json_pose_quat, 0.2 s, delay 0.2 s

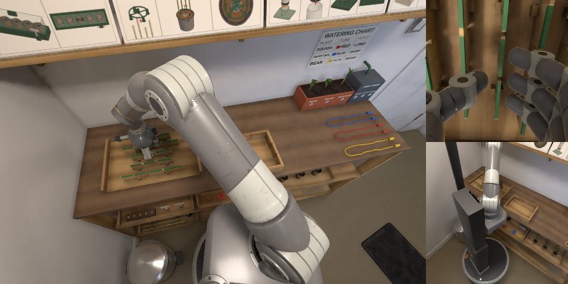R 432 498 97, 3 1 -100, 95 30 3, 21, tips 0 -22 175, 30 21 178, 0 22 178, -30 22 178. Base. Head 5 58. Camera 9 163 885, 53 5 -85, 9 -100 0
{"arm": {"position": [0.432, 0.498, 0.097], "rotation": [0.007, 0.590, 0.807, 0.012], "gripper": 0.021, "thumb": [0.000, -0.022, 0.175], "index": [0.030, 0.021, 0.178], "middle": [0.000, 0.022, 0.178], "ring": [-0.030, 0.022, 0.178]}, "base": [0.000, 0.000, 0.000], "head": [0.088, 1.012]}

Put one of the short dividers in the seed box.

{"arm": {"position": [0.436, 0.498, 0.088], "rotation": [0.016, 0.593, 0.804, 0.026], "gripper": 0.013, "thumb": [0.000, -0.020, 0.176], "index": [0.030, 0.018, 0.178], "middle": [0.000, 0.018, 0.178], "ring": [-0.030, 0.018, 0.178]}, "head": [0.090, 1.012]}
